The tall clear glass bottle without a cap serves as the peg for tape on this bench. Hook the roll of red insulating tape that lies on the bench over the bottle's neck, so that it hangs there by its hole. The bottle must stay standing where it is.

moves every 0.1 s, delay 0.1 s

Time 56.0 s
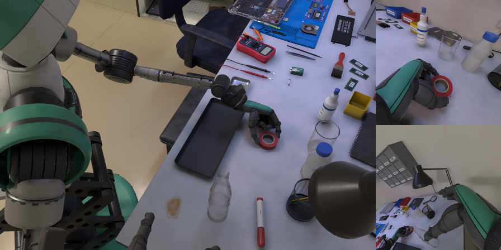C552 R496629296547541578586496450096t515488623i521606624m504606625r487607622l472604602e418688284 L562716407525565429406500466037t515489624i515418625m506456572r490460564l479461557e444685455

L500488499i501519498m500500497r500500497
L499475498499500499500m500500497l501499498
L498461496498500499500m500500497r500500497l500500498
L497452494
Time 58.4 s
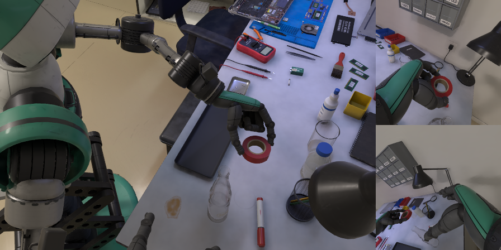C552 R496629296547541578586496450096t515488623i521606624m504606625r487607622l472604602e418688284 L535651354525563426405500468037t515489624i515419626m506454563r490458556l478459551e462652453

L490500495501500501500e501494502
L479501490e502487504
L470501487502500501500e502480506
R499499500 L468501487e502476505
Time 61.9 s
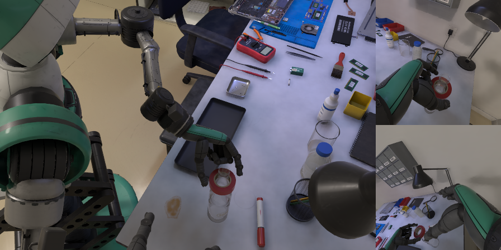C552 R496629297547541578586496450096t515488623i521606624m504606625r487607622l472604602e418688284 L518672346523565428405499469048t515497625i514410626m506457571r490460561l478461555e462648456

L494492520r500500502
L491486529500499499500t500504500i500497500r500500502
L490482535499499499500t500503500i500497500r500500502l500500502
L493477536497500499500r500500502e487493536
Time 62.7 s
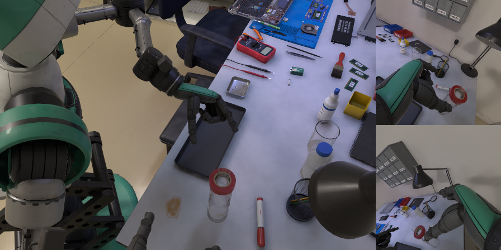C552 R496629297547541578586496450096t515488623i521606624m504606625r487607622l472604602e418688284 L514658369526560425405501467061t515505624i515401626m506457574r490460566l479461559e454645476

L500486515497500499500
L500493509
hold
hold
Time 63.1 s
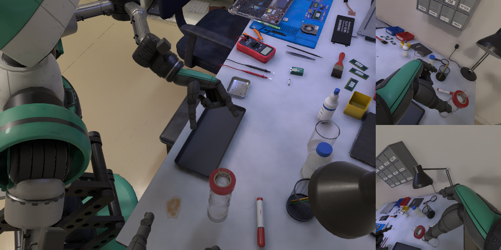C552 R496629297547541578586496450096t515488623i521606624m504606625r487607622l472604602e418688284 L514653374527557423406501467063t515506624i515400625m506457574r490460566l479461559e450644482

hold
hold
hold
L500499500
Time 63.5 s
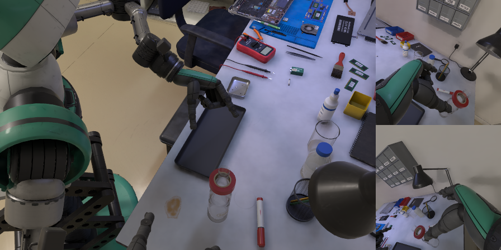C552 R496629297547541578586496450096t515488623i521606624m504606625r487607622l472604602e418688284 L514653374527557423406501467063t515506624i515400625m506457574r490460566l479461559e450644482

hold
hold
hold
hold
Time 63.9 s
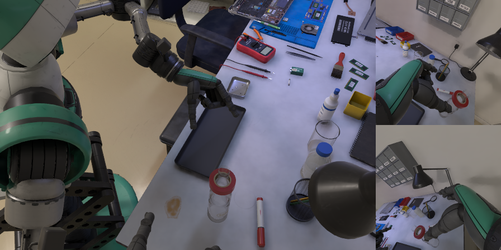C552 R496629297547541578586496450096t515488623i521606624m504606625r487607622l472604602e418688284 L514653374527557423406500467063t515506624i515400625m506457574r490460566l479461559e450644482

done
